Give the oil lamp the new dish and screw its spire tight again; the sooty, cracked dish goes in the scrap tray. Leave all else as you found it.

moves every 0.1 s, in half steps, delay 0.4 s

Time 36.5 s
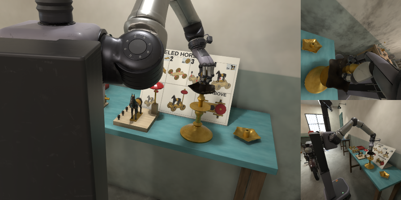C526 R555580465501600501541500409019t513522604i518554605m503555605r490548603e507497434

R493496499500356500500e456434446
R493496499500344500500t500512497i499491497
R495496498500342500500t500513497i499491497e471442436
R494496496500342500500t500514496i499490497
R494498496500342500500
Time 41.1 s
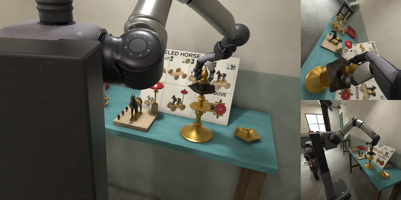C526 R550579464499600499452501588035t512516604i518563606m504563605r490564603e504495433

R498498496500640500500
R500498500500634500500
R502496504499634498500e566462452
R501494506501638497500e566486481
R498496501499644498500
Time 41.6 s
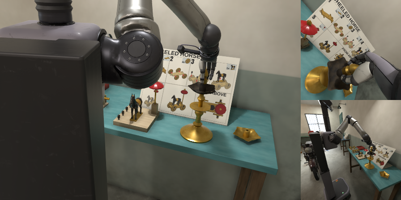C526 R551579466499600500555500584035t512516604i518563606m504563605r490564603e490486424

R496498497498650501500
R496500496498654501500e527550556
R496500496499656503500
R496500496498656501500
R496500497498638501500e546566549
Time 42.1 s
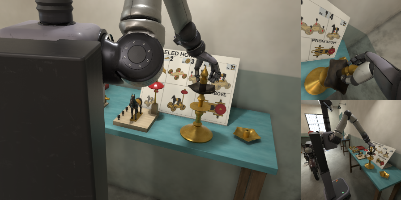C526 R554579467500600502600500502035t512516604i518563606m504564605r490564603e500483422

R496500497498592501500
hold
hold
R496496497
R496496497500500500500
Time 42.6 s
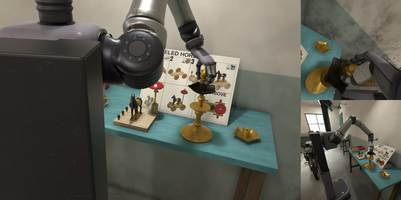C526 R555579465501600501551501414035t512516604i518563606m504563605r490564603e508495432

R497498499t501502500i500496500m500497500r500497500
Rt501505500i500494500m500495500r500494500
Ri500494500m500495500
Rt500504500i500493500m500495500r500494500
Rt500503500i500493500m500495500r500494500
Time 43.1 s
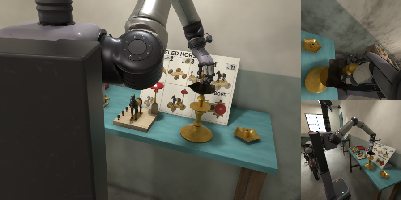C526 R555579465501600501540500409035t512516604i518563606m504563605r490564603e509496433

Rt500503500m500495500r500494500
Rt500501500i499499499m500495500r500494499
R497498499500496500500t500502500i499495499m500499500r500494499
R497498499500488500500t500508499i499492498m500499499
R497498499500450500500t501510497i500490497m500498498
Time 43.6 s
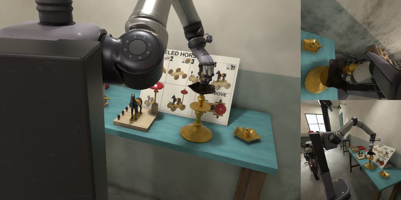C526 R555579465501600501540500409022t513521604i518555606m504556605r490554603e509496433

R496498500500404500500i500491497
R496496500500366500500t500510497e456438452
R493494499500350500500t500511497m500497499
R495494498500344500500t500512497i499490497e470436435
R495496498500342500500t501513497
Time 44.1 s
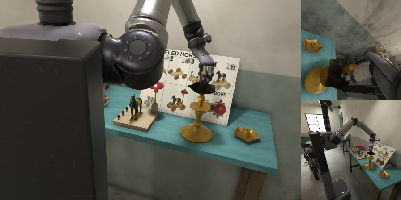C526 R555579465500600501553500415019t513522604i518553606m503555605r490548602e506493431

R494496496499348498500
R493498495500356500500
R493498495500362500500t500514496
R492498493499362503500
R492496493498358501500
